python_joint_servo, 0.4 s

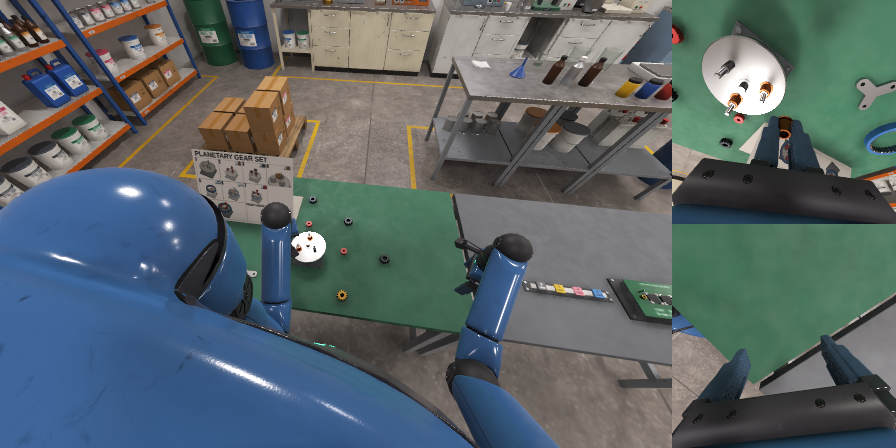R joints -4 21 94 3 -111 97, 561 -170 120, 6 6 -100, 100 -2 6, 94. L joints 31 -6 132 -6 -109 16, 358 413 145, 19 24 -95, -78 63 0, 17. Torso joints 722. Base. Camera 92 38 818, 50 31 -81, 53 -85 0
right.servo_j([-0.071, 0.369, 1.642, 0.057, -1.946, 1.686])
right.gripper.move(0.094)
left.servo_j([0.547, -0.112, 2.310, -0.113, -1.901, 0.287])
left.gripper.move(0.017)
torso.move(0.722)
base.move(0.000, 0.000, 0.000)

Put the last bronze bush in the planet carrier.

right.servo_j([-0.071, 0.368, 1.644, 0.057, -1.946, 1.687])
left.servo_j([0.270, -0.114, 2.270, -0.167, -1.882, 0.468])
left.gripper.move(0.013)
